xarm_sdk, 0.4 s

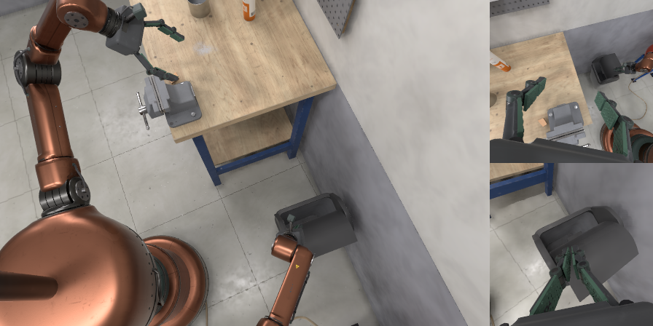R 745 -22 595, 41 25 -88, 90 -27 35, 6. L 509 471 1238, 60 -13 -79, -46 -87 -20, 105. Camera 521 -144 2000, 8 32 -95, 94 -34 -4
right.set_servo_cartesian([745.0, -21.8, 595.3, 158.3, -19.4, 81.1])
right.set_gripper_position(36)
left.set_servo_cartesian([509.0, 471.0, 1238.0, -166.0, -35.4, -36.0])
left.set_gripper_position(648)

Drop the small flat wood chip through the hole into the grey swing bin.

right.set_servo_cartesian([675.2, -114.9, 605.6, 161.2, -22.9, 75.4])
right.set_gripper_position(368)
left.set_servo_cartesian([541.8, 563.1, 1160.5, -162.3, -18.8, -49.5])
left.set_gripper_position(547)
